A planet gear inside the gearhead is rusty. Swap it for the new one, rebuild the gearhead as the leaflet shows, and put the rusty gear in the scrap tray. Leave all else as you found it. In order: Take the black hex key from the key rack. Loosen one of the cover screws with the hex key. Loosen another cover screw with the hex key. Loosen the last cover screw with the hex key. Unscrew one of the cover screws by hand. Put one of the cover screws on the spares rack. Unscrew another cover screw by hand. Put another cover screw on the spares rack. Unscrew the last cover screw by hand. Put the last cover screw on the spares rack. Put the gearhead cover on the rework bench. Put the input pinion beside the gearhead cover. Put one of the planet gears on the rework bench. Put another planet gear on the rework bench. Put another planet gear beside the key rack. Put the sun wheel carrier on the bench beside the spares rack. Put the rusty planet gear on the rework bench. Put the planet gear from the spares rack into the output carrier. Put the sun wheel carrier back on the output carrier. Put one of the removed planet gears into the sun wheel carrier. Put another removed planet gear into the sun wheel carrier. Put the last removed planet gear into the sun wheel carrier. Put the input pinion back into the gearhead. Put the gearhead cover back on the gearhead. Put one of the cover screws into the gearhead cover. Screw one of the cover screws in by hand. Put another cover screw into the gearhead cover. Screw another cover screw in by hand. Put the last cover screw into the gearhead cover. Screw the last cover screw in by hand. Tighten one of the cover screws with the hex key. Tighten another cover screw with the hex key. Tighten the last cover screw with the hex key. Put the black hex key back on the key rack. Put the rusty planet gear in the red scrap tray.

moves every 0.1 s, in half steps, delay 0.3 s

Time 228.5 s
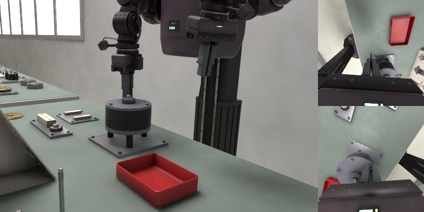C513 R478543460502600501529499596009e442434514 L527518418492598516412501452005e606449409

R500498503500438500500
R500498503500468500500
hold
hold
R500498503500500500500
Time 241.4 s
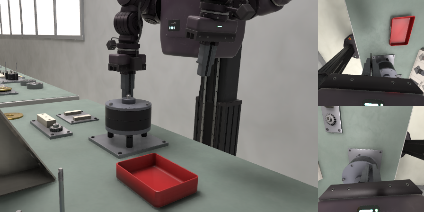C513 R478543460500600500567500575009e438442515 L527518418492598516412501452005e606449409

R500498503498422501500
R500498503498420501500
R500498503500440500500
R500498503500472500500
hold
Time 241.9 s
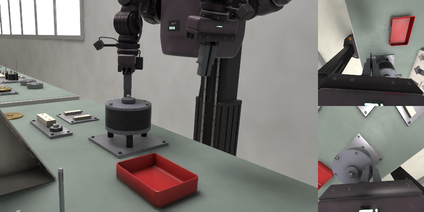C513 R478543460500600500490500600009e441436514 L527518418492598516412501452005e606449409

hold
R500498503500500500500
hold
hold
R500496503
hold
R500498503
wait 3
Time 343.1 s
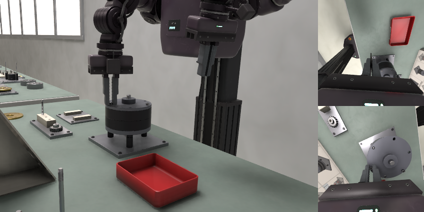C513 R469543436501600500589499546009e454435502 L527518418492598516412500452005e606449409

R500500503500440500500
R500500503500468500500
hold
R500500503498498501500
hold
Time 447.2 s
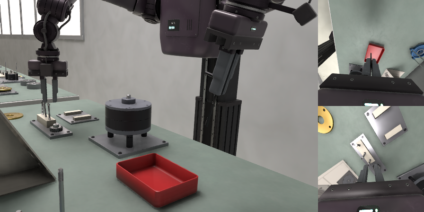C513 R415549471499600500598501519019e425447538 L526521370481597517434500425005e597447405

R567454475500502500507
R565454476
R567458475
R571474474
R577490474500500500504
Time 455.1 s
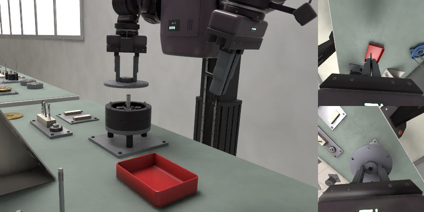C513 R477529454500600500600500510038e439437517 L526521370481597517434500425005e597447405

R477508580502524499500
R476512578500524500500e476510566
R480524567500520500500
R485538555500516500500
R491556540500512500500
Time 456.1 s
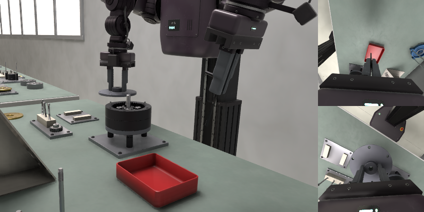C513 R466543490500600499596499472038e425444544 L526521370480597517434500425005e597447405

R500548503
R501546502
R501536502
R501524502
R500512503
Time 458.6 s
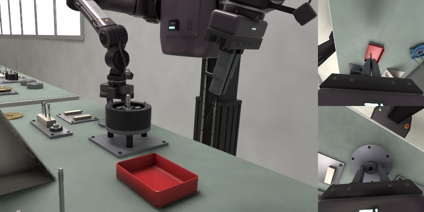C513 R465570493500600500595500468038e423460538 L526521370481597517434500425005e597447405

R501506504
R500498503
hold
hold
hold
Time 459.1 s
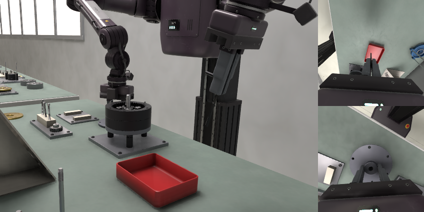C513 R465571492500600500595500468038e423460537 L526521370480597517434500425005e597447405

hold
hold
R502500503500500500514
R502500503500500500510
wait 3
R500498503
hold
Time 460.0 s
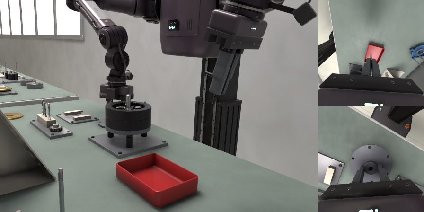C513 R465571492500600500595500468038e423460537 L526521370481597517434500425005e597447405

hold
R500490503
R500480503
R500468503
R501458502
R501444494500504500500
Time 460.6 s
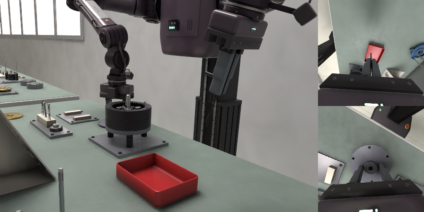C513 R465570493500600500595500468048e423460538 L526521370481597517434500425005e597447405

R499430483500506500500
R500422477500508500500
R501420479500508500500e510452502
R501418479500508500500
R503422475500508500497
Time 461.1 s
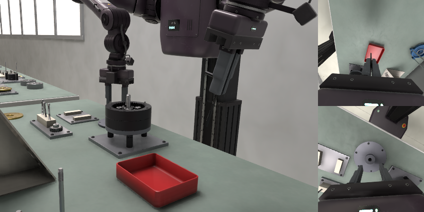C513 R465555490500600500594500465048e423452540 L526521370481597517434500425005e597447405

R512440460500514500507
R519460444500520500490e522478451
R525472432500524500500e533470435
R528478426499528498490e537472432
R530482425499528498500
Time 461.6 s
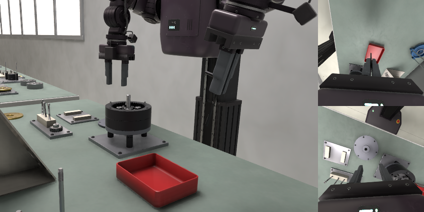C513 R466537482500600499590500456048e426441539 L526521370481597517434500425005e597447405

R529484428500528500494
R526490436500524500500
R525498442499520498495
R521508450498516501500
R519512457498512501497
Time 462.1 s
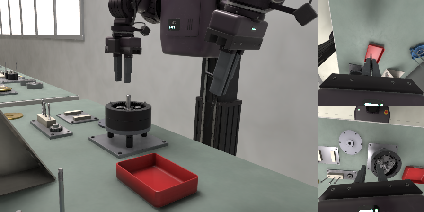C513 R474530460500600500575500433030e436436521 L526521370481597517434500425005e597446405

R515510468497508500500
R511508478499504498500
R505504491500502500500
hold
hold
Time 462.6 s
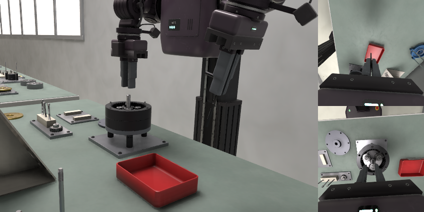C513 R480533447500600500566499425022e443440509 L526521370481597517434500425005e597446405

hold
hold
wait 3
R500508503
R498518501
R498526501
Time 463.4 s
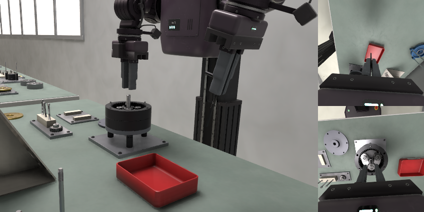C513 R480533446500600500565500424022e444440508 L526521370481597517434500425005e597446405

R498528501
R500526500
R500522503500500500503e507508492
R501518504
R501510504
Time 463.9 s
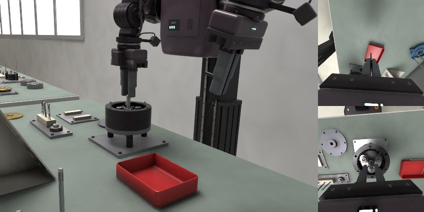C513 R479539446500600500565500424022e444443506 L526521370481597517434500425005e597446405

R500504503
R500502503498500501495
hold
hold
R501498504500500500505
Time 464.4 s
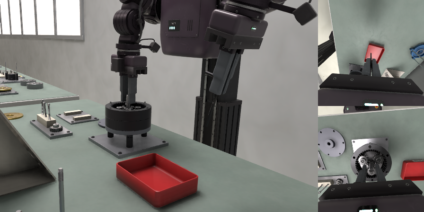C513 R479543445500600500565500424025e445445505 L526521370480597517434500425005e597447405

R501498504500500500480
hold
R500498503
hold
hold
hold
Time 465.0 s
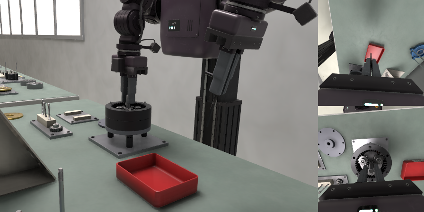C513 R479543446500600500565500424020e445445505 L526521370481597517434500425005e597447405

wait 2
R500496503
R500494503
R501492504
R501492504
R501492504
R500490503
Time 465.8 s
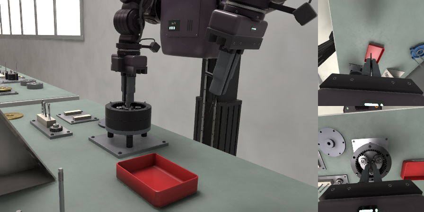C513 R479543445500600500565500424011e445445506 L526521370481597517434500425005e597447405

R500486503
R500486503
R500486503
R502486503
R502486503
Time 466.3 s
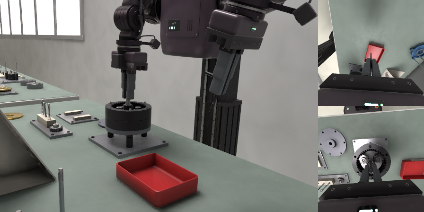C513 R479540446500600500565500424011e445443506 L526521370481597517434500425005e597447405

R500488503
R500488503
R500486503
R500486503
R501488504
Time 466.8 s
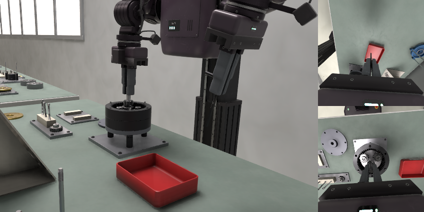C513 R480537446500600500565500424011e445442507 L526521370481597517434500425005e597447405

R501488504
R501486504
R501486504
R501488504
R500490503
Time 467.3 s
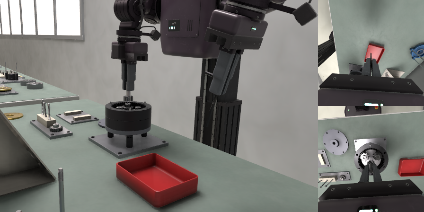C513 R479534446500600500565500424011e445440507 L526521370481597517434500425005e597447405

hold
hold
hold
R506500513499508498500e498496501
R510500525499516498500
R514500540500522500500e494488512
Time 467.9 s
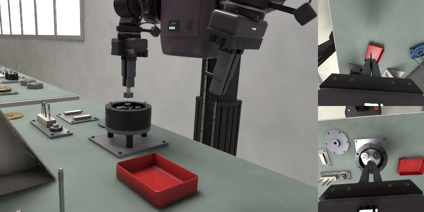C513 R479531446500600500565500424011e445439508 L526521370481597517434500425005e597447405

R519500549500528500500
R521500552500532500500
R520502553502534499500
R518502552502532499500e487506516
R518502552500532500500e494492515
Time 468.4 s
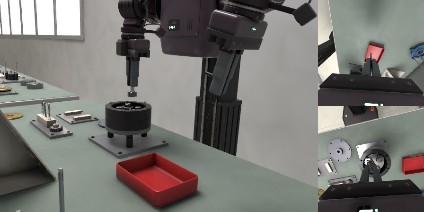C513 R482532451500600499555499416011e443437511 L526521370481597517434500425005e597446405

R520500551500532500500e497484515
R521500552502532499500
R520502553502532499500
R519506549500532500500
R514530540500532500500
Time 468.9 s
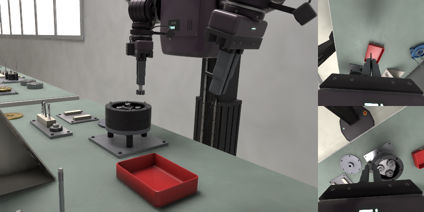C513 R487533465500600499526499403011e439436517 L526521370481597517434500425005e597447405

R510554528502532499500e494532487
R506568521502532499500
R504570517500532500500
R504572517498532501500
R503568516498528501500
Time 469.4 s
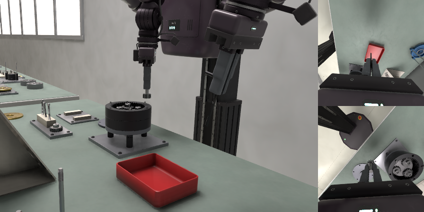C513 R492540478501600500492500400011e436442517 L526521370481597517434500425005e597447405

R503558510500516500500
R502546506e498542491
R500532503
R500522503
R501510502
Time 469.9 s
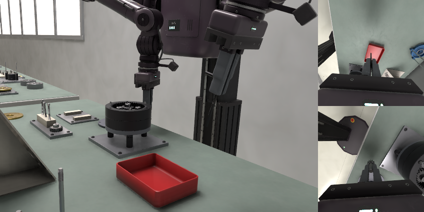C513 R493559481500600500467500406011e436455512 L526521370481597517434500425005e597447405

hold
R500498503
hold
hold
R500500503
R501502502
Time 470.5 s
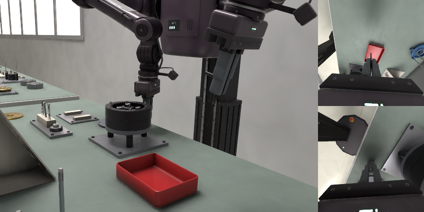C513 R493564481500600500467500406011e436460511 L526521370481597517434500425005e597447405

R501504502
R501504502
R500504503
R500504503
hold
hold
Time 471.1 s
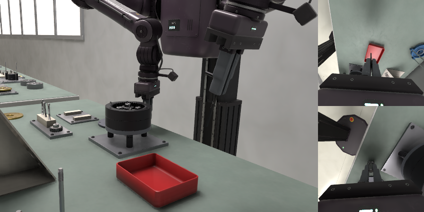C513 R493565481500600500467500405011e436460511 L526521370481597517434500425005e597447405

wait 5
R500498503500500500515
R500498503499502498511
R501500502
hold
hold
hold
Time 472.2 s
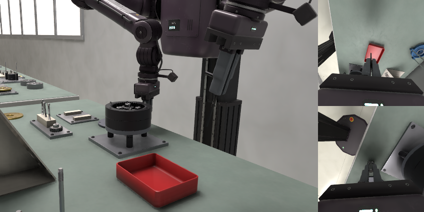C513 R492566481501600500467500406011e435461512 L526521370481597517434500425005e597447405

hold
hold
R500488503
R501478504
R501468504
R500460503
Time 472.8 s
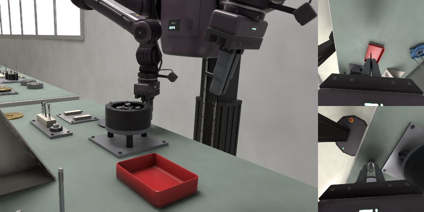C513 R493566481501600500466500406022e435461512 L526521370481597517434500425005e597447405

R501448494
R500438484
R498430476e511450501
R498426468e521428501
R496434460
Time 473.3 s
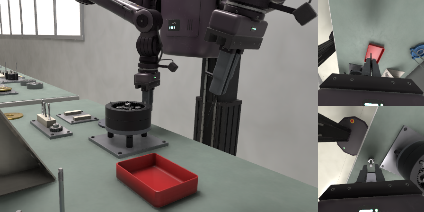C513 R493556480501600500466500406022e435455514 L526521370481597517434500425005e597447405

R494446451
R487468436
R482486423500502503500e532490467
R483496418
R486496419
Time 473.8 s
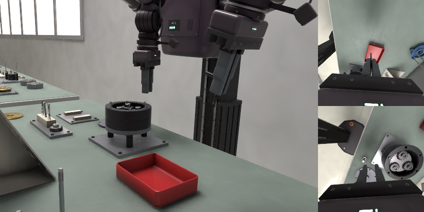C513 R492538470501600500467500406022e439442514 L526521370481597517434500425005e597447405

R488500430
R486506444498502501500
R492516471
R497524493
R498524504
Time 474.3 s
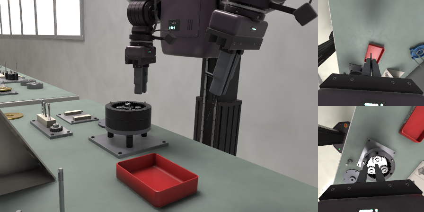C513 R488537447500600500466500406022e447441505 L526521370481597517434500425005e597447405

R499516506
R501508504
hold
hold
hold
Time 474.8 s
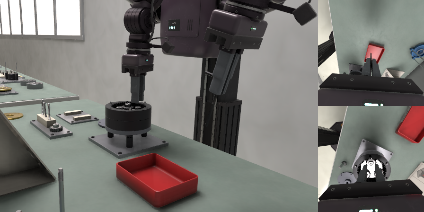C513 R486542443499600500465500406022e449445502 L526521370481597517434500425005e597447405

hold
R498500501
R497504502
R498508504
R501508504
R501508504
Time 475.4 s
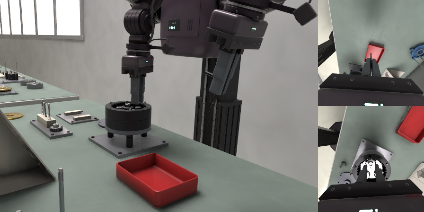C513 R486543443499600500465500406022e449445501 L526521370481597517434500425005e597447405

R500508503
R500510503
R500510503
R500508503
R500508503
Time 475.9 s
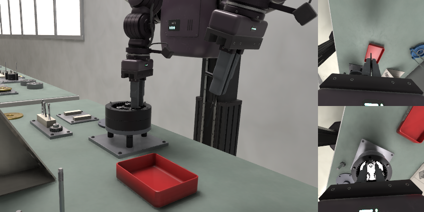C513 R486545443499600500465500406022e449446501 L526521370481597517434500425005e597447405

hold
hold
hold
hold
hold
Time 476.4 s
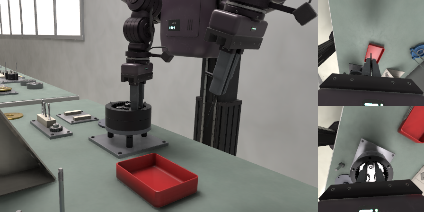C513 R486548443499600500465500406022e449448500 L526521370481597517434500425005e597447405

hold
hold
hold
hold
R502498503500500500478
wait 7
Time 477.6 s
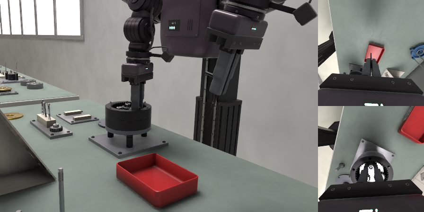C513 R486548443499600500465500406016e449448500 L526521370481597517434500425005e597447405

R500498503
R500494503
R500492503
R500490503
R500490503
R500488503
R500486503
R500486503
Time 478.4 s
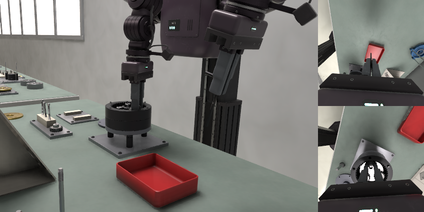C513 R486546443499600500465500406016e449447501 L526521370481597517434500425005e597447405

R500486503
R500486503
R500486503
R500488503
R501488504
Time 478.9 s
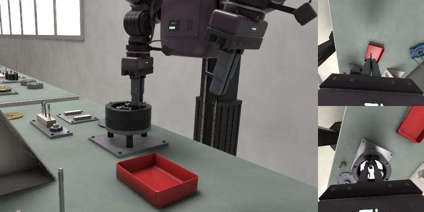C513 R486543443499600500465500406016e449446501 L526521370481597517434500425005e597447405

R501486504
R501486504
R501488504
R501490504
hold
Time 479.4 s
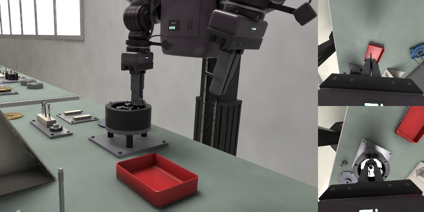C513 R486540443499600500465500406016e449444502 L526521370481597517434500425005e597447405

hold
R501498502
hold
R492498506
R477498516
R457496527
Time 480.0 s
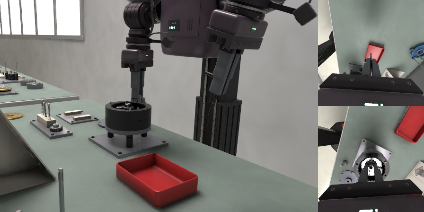C513 R486539443499600500465500406016e449443502 L526521370481597517434500425005e597447405

R439496536
R429496539
R427494540e466488547
R428494542
R430494541
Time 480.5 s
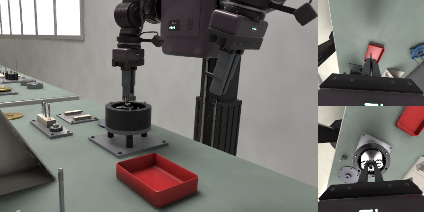C513 R480538447499600500465500406016e443443508 L526521370480597517434500425005e597447405

R432502539
R434514540
R440528537
R445542534
R453556527e487524513
